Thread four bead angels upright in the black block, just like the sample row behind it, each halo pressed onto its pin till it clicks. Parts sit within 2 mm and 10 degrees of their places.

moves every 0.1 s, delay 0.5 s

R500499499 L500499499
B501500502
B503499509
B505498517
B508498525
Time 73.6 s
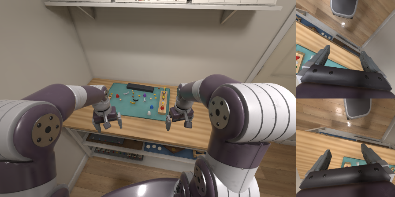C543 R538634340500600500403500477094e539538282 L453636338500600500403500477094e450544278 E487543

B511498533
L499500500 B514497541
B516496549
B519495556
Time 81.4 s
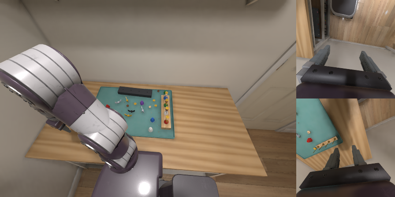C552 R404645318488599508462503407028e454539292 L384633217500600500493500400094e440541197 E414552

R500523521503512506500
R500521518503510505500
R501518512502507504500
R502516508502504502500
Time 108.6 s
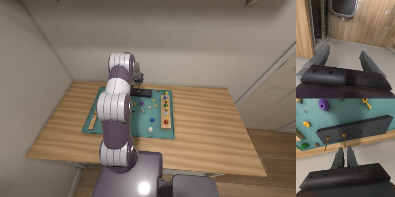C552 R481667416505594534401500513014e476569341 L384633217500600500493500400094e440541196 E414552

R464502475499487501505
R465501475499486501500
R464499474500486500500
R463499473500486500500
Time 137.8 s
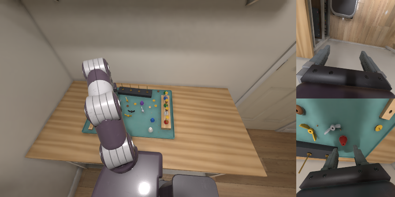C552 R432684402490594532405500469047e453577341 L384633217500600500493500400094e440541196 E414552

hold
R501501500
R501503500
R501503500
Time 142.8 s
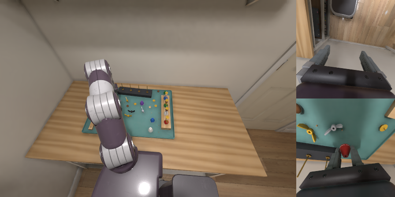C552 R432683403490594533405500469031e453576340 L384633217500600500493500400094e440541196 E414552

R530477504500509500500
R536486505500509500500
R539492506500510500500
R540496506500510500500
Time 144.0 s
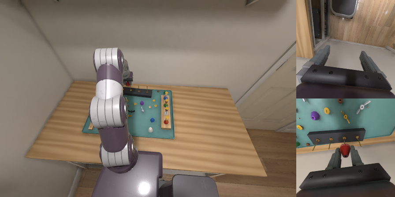C552 R467660409501594534400500504031e471563335 L384633217500600500493500400094e440541196 E414552

R529500504
R526501503
R522505502
R517508502
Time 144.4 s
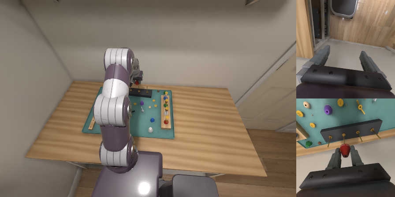C552 R484660412504594534401499513031e478564337 L384633217500600500493500400094e440541196 E414552

R510511501
R504512499
R501509499
R500505499
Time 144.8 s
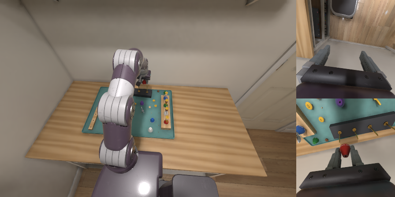C552 R495662414504594534401500513031e484567339 L384633217500600500493500400094e440541196 E414552

R499502499
hold
R500499499
hold
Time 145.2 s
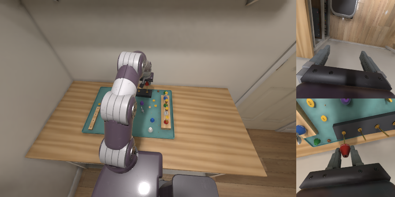C552 R498667415504594534401500513031e486570341 L384633217500600500493500400094e440541196 E414552

hold
R501500499
hold
R500500498
R500501498
R501502499
R501502499
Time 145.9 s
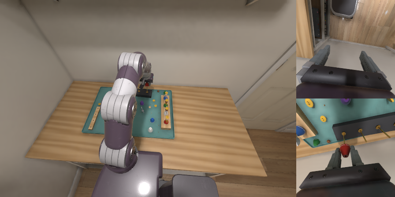C552 R498668415505594534401500513031e486571341 L384633217500600500493500400094e440541196 E414552

R500502499
R500503499
R500503499
R500503499
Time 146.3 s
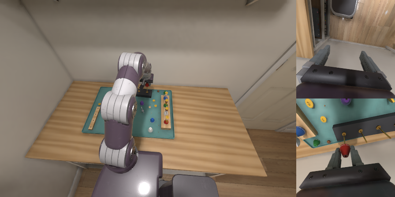C552 R498669414505594534401500513031e486571342 L384633217500600500493500400094e440541196 E414552

R500504499
R500504500
R499504500
R499505499
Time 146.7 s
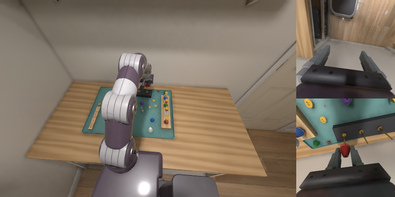C552 R498671414505594534401500513031e486572342 L384633217500600500493500400094e440541196 E414552

R500505499
R500504499
R501503499
R501504498
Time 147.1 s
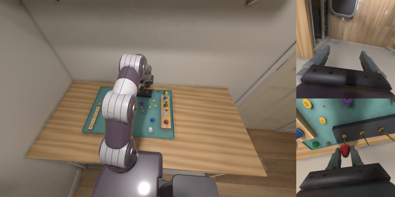C552 R498673415505594534401500513031e486574343 L384633217500600500493500400094e440541196 E414552

R501504498
R500504499
R500505500
R500505499
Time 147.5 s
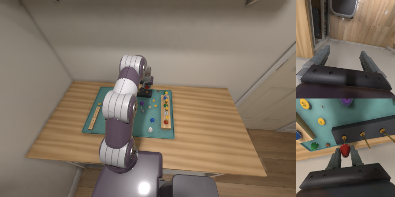C552 R498675415505594534401500513031e486575344 L384633217500600500493500400094e440541196 E414552

R500505499
R500505499
R500504499
R499504498
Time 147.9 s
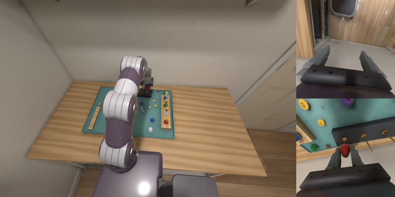C552 R498678415505594534401500513031e486577345 L384633217500600500493500400094e440541196 E414552

R499505498
R500505499
R500504500
R500504499
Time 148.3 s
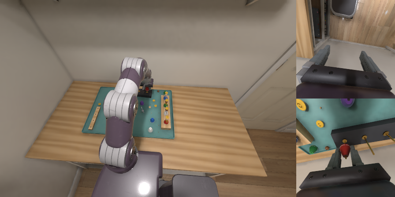C552 R498681415505594534401500513031e486579345 L384633217500600500493500400094e440541196 E414552

R501504499
R501504499
R500504499
R500504499
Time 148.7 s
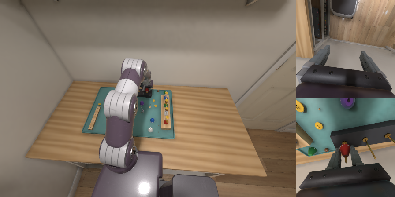C552 R498683415505594534401500513031e486580346 L384633217500600500493500400094e440541196 E414552

R500504499
R500503499
R500502499
hold
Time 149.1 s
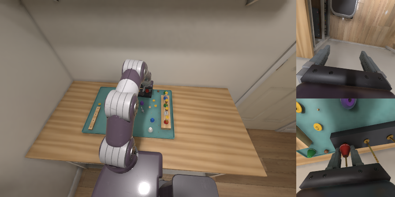C552 R498686414505594534401500513031e487582347 L384633217500600500493500400094e440541196 E414552

R500502499
hold
R500499499
hold
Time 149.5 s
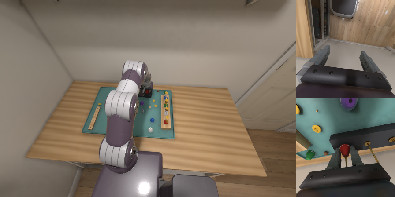C552 R498687415505594534401500513031e487583347 L384633217500600500493500400094e440541196 E414552

hold
hold
hold
hold
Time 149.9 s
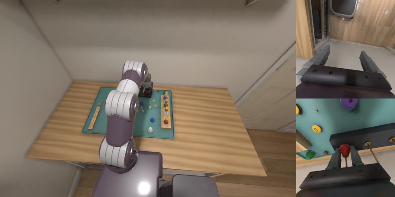C552 R498687415505594534401500513031e487583348 L384633217500600500493500400094e440541197 E414552

R500499499500500500513
hold
hold
hold
hold
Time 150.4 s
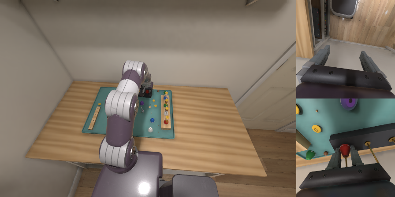C552 R498687414505594534401500513031e487583347 L384633217500600500493500400094e440541196 E414552

hold
R500494499
R500489499
R500485499
R501483499
R501480499
R500477499
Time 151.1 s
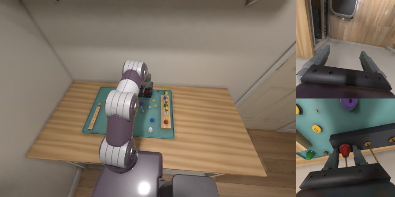C552 R498687414505594534401500513044e487582347 L384633217500600500493500400094e440541196 E414552

R499473499
R500470499500501500500
R505469499499502500500
R512471500498504501500
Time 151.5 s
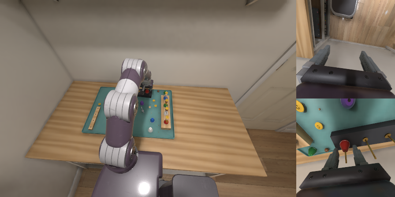C552 R498680414505594534401500513044e486577345 L384633217500600500493500400094e440541196 E414552

R522482501498506501500
R531492503498508500500
R534499503497509501500
R534501502497510501503
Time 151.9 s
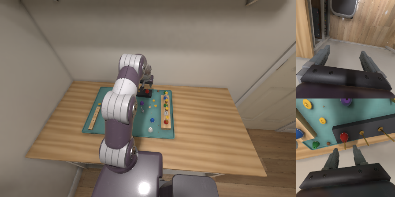C552 R499668414505594534401500514044e486570341 L384633217500600500493500400094e440541196 E414552

R533502502497510500500
R533503502498509500496
R533506502498509500500
R531509502498508500500
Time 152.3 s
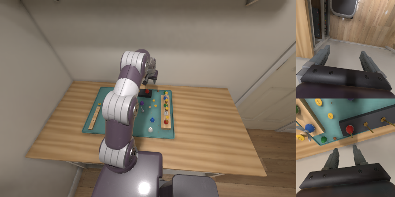C552 R509662416507595531403499525044e491571342 L384633217500600500493500400094e440541196 E414552

R527514501499507500500
R522519500499505500500
R515522499
R509523500
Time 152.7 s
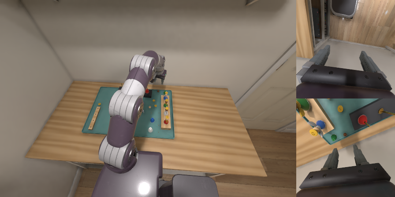C552 R524664417510596525408499538043e498578345 L384633217500600500493500400094e440541196 E414552

R503521500
R501518499
R500515499
R499512499
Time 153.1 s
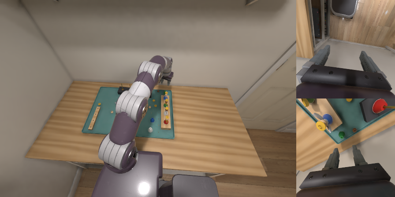C552 R535671418511597521412500547043e504588348 L384633217500600500493500400094e440541196 E414552

R499509499
R499507499
hold
hold
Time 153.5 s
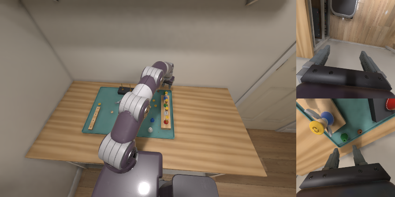C552 R537681418511597521412500547043e505594349 L384633217500600500493500400094e440541196 E414552

hold
hold
R500499499
hold
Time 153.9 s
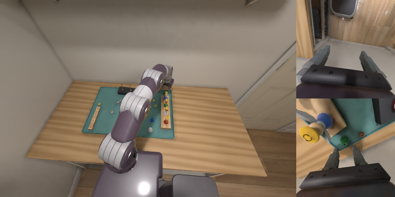C552 R537685418511597521412500547043e505596350 L384633217500600500493500400094e440541196 E414552

R499499499
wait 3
R500500499
R500503498
R499504498
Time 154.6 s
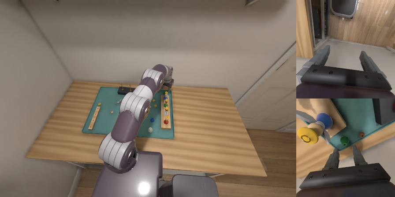C552 R537685418512597521412500547043e505596350 L384633217500600500493500400094e440541196 E414552

R499504498
R500504498
R500505498
R500505499
R500504499
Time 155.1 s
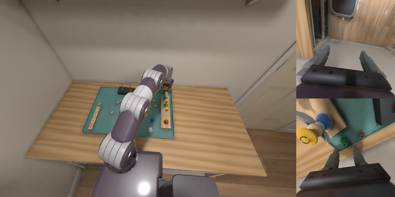C552 R537686418511597521412500547043e505597350 L384633217500600500493500400094e440541196 E414552

R500503499
R500504499
R500504499
R499504499
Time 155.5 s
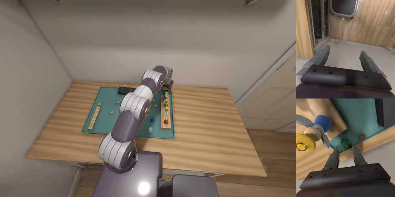C552 R537689417511597521412500547043e505599350 L384633217500600500493500400094e440541196 E414552

R499504499
R500504499
R500503499
R500504499
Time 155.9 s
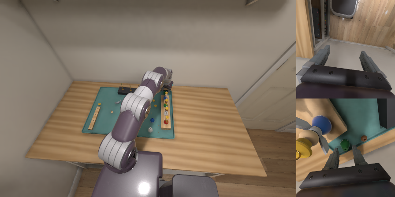C552 R537691417511597521412500547043e506600350 L384633217500600500493500400094e440541196 E414552

R500504499
R500504499
R499504499
R499504499
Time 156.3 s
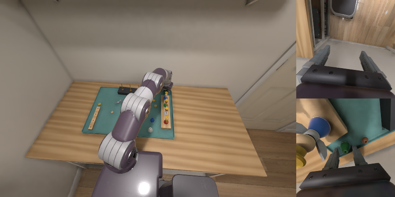C552 R537693417511597521412500547043e506602350 L384633217500600500493500400094e440541196 E414552

R500499499
hold
hold
hold
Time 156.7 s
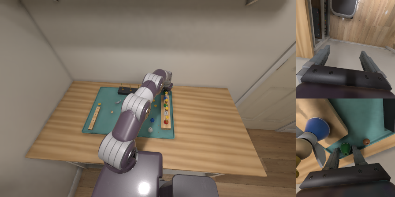C552 R537695417511597521412500547043e506604351 L384633217500600500493500400094e440541196 E414552

hold
hold
R499499500500500500497
hold
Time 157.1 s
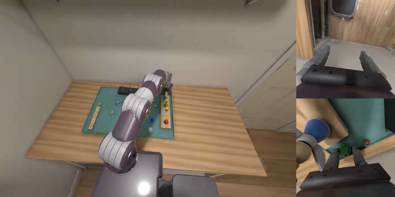C552 R537696417511597521412500547043e506604351 L384633217500600500493500400094e440541196 E414552

R500499500500500500497
R500499499500500500497
R500499499500501500497
R500499499500501500497
R500499499500500500497
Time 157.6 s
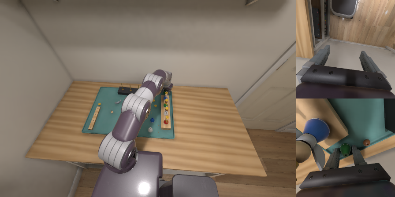C552 R537696417511597521412500547040e506604351 L384633217500600500493500400094e440541196 E414552

R500499499500500500497
R499498499501500500497
R499498499501500500497
hold
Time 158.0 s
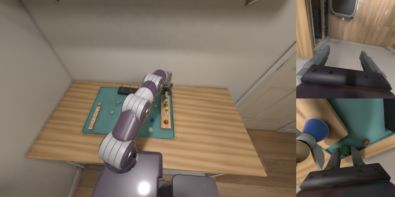C552 R537696417511597521412500547034e506604351 L384633217500600500493500400094e440541196 E414552

R500499499
hold
hold
R500495499
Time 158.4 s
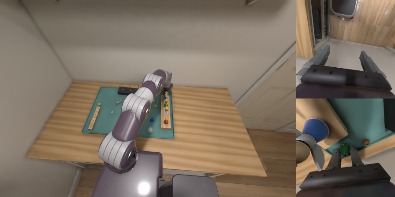C552 R537695417511597522412500547031e506603351 L384633217500600500493500400094e440541196 E414552

R500491499500500500497
R500487499
R499484499
R499480499
R499476498
R500473498
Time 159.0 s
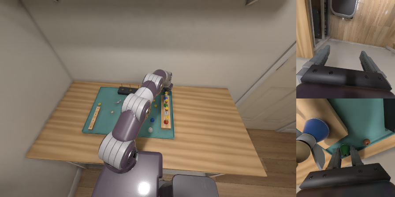C552 R537694417511597522412500547031e506602350 L384633217500600500493500400094e440541196 E414552

R500470499
R499467498
R497465498
R490466499499498500500
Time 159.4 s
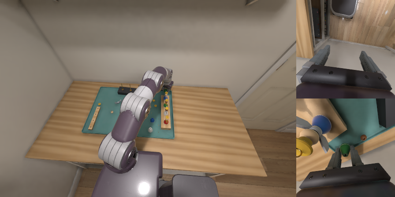C552 R537687417511597522412500547031e505596349 L384633217500600500493500400094e440541196 E414552

R482469500499496500500
R473477499500495500500
R466485499500494500500
R462492500500493500500
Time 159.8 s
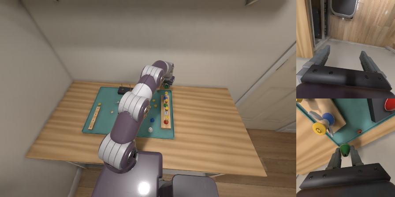C552 R537673417511597522412500547031e504586347 L384633217500600500493500400094e440541196 E414552

R461496501500493500500
R461499502499492501500
R461500502499492501500
R461500501500492501500
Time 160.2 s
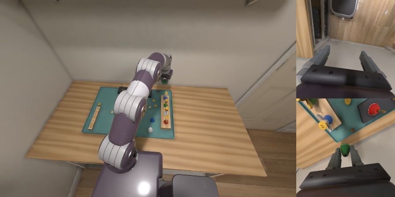C552 R527662417510597522409500542031e498577345 L384633217500600500493500400094e440541196 E414552

R461499500500492500500
R461499499500492500500
R462498500500493501500
R462499500500495501500
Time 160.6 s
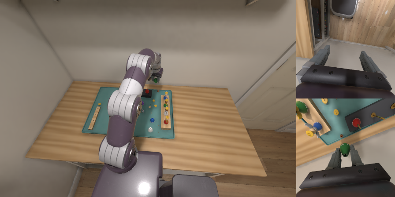C552 R510661418508597523405500531031e490573345 L384633217500600500493500400094e440541196 E414552

R463499501500496501500
R465499501500497501500
R467499500
R471499499
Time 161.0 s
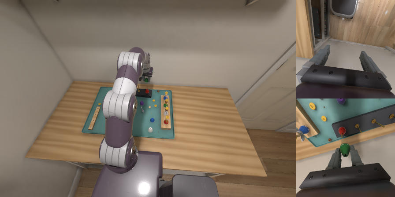C552 R493661418505597524402501519031e481571344 L384633217500600500493500400094e440541196 E414552

R475500499
R479504499
R485508499
R492511500
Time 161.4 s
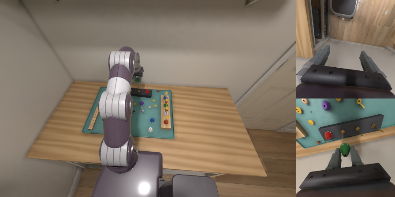C552 R477661419503597524401500514031e474571344 L384633217500600500493500400094e440541196 E414552

R497511500
R499509499
R500506498
hold
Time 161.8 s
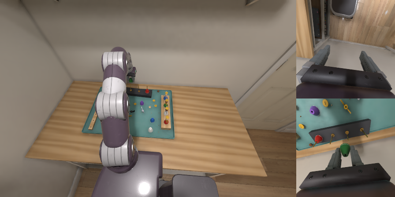C552 R466663419503597524401500514031e469573345 L384633217500600500493500400094e440541196 E414552

hold
R501499499
hold
hold
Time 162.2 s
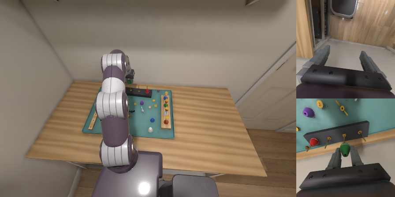C552 R464668419503597524401500514031e468575346 L384633217500600500493500400094e440541196 E414552

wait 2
R501499500
hold
R501500500
R501500500
R501501500
R501502499
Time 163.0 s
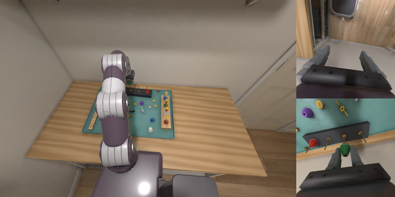C552 R464668419503597524401500514031e468575347 L384633217500600500493500400094e440541196 E414552

R501502499
R501502499
R500503499
R500504499
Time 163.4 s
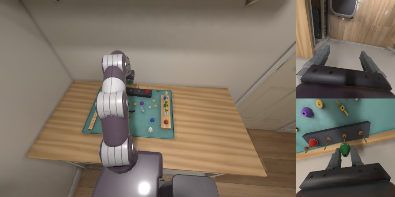C552 R465669419503597524401500514031e468576347 L384633217500600500493500400094e440541196 E414552

R500505499
R500505499
R500504499
R500504499
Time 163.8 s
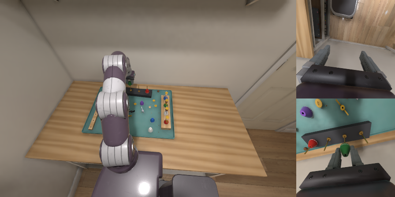C552 R465670419503597524401500514031e468577348 L384633217500600500493500400094e440541196 E414552

R500504498
R500504498
R501504499
R501504500
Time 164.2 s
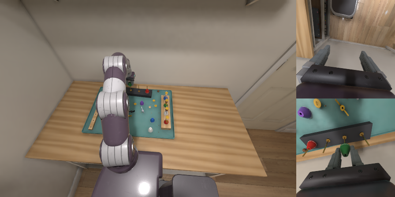C552 R465673419503597524401500514031e468578348 L384633217500600500493500400094e440541196 E414552

R501504499
R500504499
R500505499
R501505499
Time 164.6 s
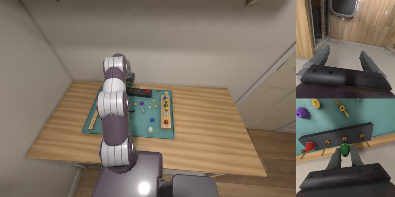C552 R465675419503597524401500514031e468580349 L384633217500600500493500400094e440541196 E414552

R501504499
R500504499
R500504499
R501504499
